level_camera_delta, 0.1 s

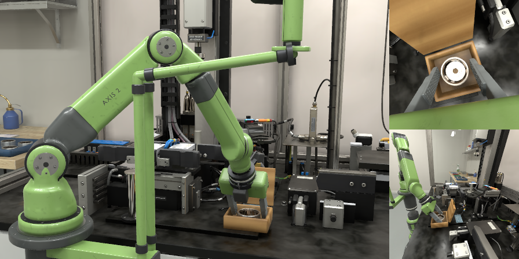R 141 402 1097, 20 84 51, 93 0 -36, 67. Camera 432, 0 17 99, 100 0 0

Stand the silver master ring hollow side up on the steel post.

R500505500500500500500
